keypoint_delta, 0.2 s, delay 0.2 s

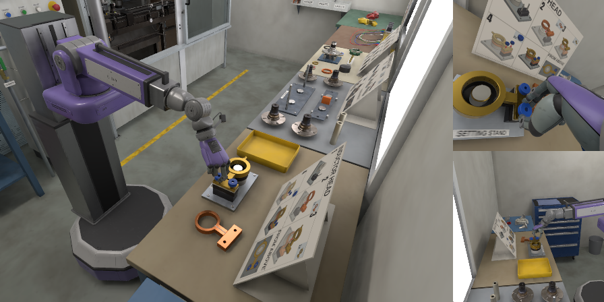R 2 640 671, -2 100 0, 57 1 -82, 21, tips 15 29 122, 24 65 123, 6 65 122, -8 28 66, -16 30 58. Camera 1594, 3 62 78, 100 -4 0

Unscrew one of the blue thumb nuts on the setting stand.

R498500500500501468505500533t502521492i498487497m500490496r500501497l500501499
